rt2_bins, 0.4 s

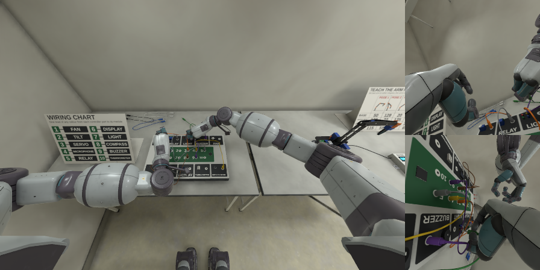R 677 75 101, 51 56 -66, -68 73 9, 0, tips 25 44 134, 27 69 135, 8 56 79. L 555 193 194, 76 21 -62, -60 -16 -79, 6, tips 24 -40 133, 26 -77 135, 9 -54 92. Base. Head 0 51. Camera 133 0 740, 63 0 -78, 0 -100 0

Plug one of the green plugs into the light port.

0 128 128 111 130 126 131 255 126 125 129 127 131 131 128 128 128 128 128 128 128 128 128 243 128 128 128 128 128 128 128 128 128 128 128 128 128 128
